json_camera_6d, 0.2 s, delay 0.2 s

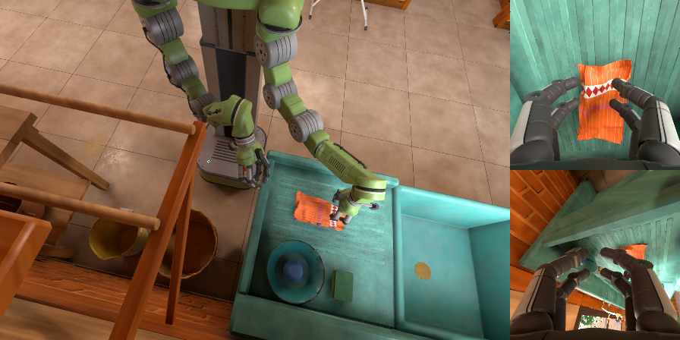R 8 38 816, 23 81 54, 63 -55 55, 16, tips 19 -16 146, 18 16 146, -18 16 147, -18 -16 147. L 321 152 927, -5 40 92, -29 87 -40, 48, tips 19 32 146, 18 -32 147, -18 -32 147, -18 32 147. Camera 938, 6 -40 -91
{"right": {"position": [0.008, 0.038, 0.816], "rotation": [-0.744, -0.216, 0.632, 0.628, -0.550, 0.551], "gripper": 0.016, "thumb": [0.019, -0.016, 0.146], "index": [0.018, 0.016, 0.146], "middle": [-0.018, 0.016, 0.147], "ring": [-0.018, -0.016, 0.147]}, "left": {"position": [0.321, 0.152, 0.927], "rotation": [0.957, 0.283, -0.068, -0.286, 0.872, -0.397], "gripper": 0.048, "thumb": [0.019, 0.032, 0.146], "index": [0.018, -0.032, 0.147], "middle": [-0.018, -0.032, 0.147], "ring": [-0.018, 0.032, 0.147]}}

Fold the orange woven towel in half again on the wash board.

{"right": {"position": [0.008, 0.039, 0.816], "rotation": [-0.744, -0.216, 0.632, 0.628, -0.550, 0.551], "gripper": 0.017, "thumb": [0.019, -0.016, 0.146], "index": [0.018, 0.016, 0.147], "middle": [-0.018, 0.016, 0.146], "ring": [-0.018, -0.016, 0.146]}, "left": {"position": [0.317, 0.166, 0.948], "rotation": [0.956, 0.284, -0.066, -0.286, 0.870, -0.402], "gripper": 0.048, "thumb": [0.019, 0.032, 0.146], "index": [0.018, -0.032, 0.146], "middle": [-0.018, -0.032, 0.147], "ring": [-0.018, 0.032, 0.147]}}
